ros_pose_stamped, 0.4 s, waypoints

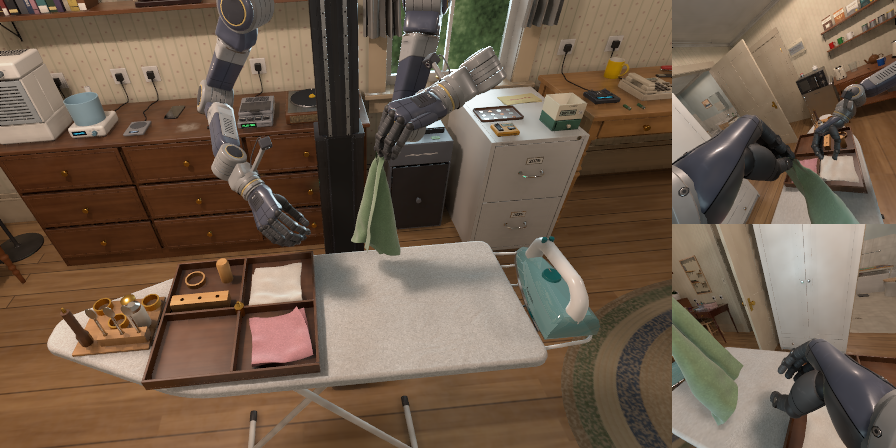R 412 -123 1059, 10 75 -66, 99 -1 14, 28, tips 15 25 124, 21 68 125, 4 68 125, -12 69 122, -28 71 109. L 411 52 1249, 1 -50 -87, -43 78 -45, 0, tips 14 -42 124, 22 -48 125, 4 -49 126, -13 -47 122, -28 -49 109. Base. Camera 1123 -77 1649, -77 3 -64, 8 100 -5
right_pose: {position: {x: 0.4124, y: -0.1233, z: 1.0590}, orientation: {x: -0.626, y: -0.661, z: -0.333, w: 0.243}}
right_gripper: {position: 0.0281}
right_thumb: {thumb_x: 0.0154, thumb_y: 0.0250, thumb_z: 0.1244}
right_index: {index_x: 0.0208, index_y: 0.0680, index_z: 0.1251}
right_middle: {middle_x: 0.0040, middle_y: 0.0682, middle_z: 0.1252}
right_ring: {ring_x: -0.0124, ring_y: 0.0690, ring_z: 0.1217}
right_little: {little_x: -0.0278, little_y: 0.0710, little_z: 0.1092}
left_pose: {position: {x: 0.4111, y: 0.0517, z: 1.2486}, orientation: {x: 0.213, y: -0.942, z: 0.253, w: 0.054}}
left_gripper: {position: 0.0000}
left_thumb: {thumb_x: 0.0135, thumb_y: -0.0417, thumb_z: 0.1244}
left_index: {index_x: 0.0219, index_y: -0.0480, index_z: 0.1249}
left_middle: {middle_x: 0.0039, middle_y: -0.0488, middle_z: 0.1261}
left_ring: {ring_x: -0.0129, ring_y: -0.0472, ring_z: 0.1219}
left_little: {little_x: -0.0278, little_y: -0.0493, little_z: 0.1094}
base: {forward: 0.0000, left: 0.0000, turn_left: 0.000}

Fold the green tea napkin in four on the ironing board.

right_pose: {position: {x: 0.4098, y: -0.1273, z: 1.0557}, orientation: {x: -0.621, y: -0.661, z: -0.339, w: 0.249}}
right_gripper: {position: 0.0279}
right_thumb: {thumb_x: 0.0154, thumb_y: 0.0251, thumb_z: 0.1244}
right_index: {index_x: 0.0209, index_y: 0.0689, index_z: 0.1257}
right_middle: {middle_x: 0.0039, middle_y: 0.0680, middle_z: 0.1252}
right_ring: {ring_x: -0.0124, ring_y: 0.0684, ring_z: 0.1219}
right_little: {little_x: -0.0280, little_y: 0.0702, little_z: 0.1095}
left_pose: {position: {x: 0.4073, y: 0.0450, z: 1.2484}, orientation: {x: 0.131, y: -0.962, z: 0.235, w: 0.056}}
left_thumb: {thumb_x: 0.0174, thumb_y: -0.0605, thumb_z: 0.1168}
left_index: {index_x: 0.0201, index_y: -0.0372, index_z: 0.1199}
left_middle: {middle_x: 0.0044, middle_y: -0.0419, middle_z: 0.1229}
left_ring: {ring_x: -0.0124, ring_y: -0.0480, ring_z: 0.1219}
left_little: {little_x: -0.0277, little_y: -0.0495, little_z: 0.1094}
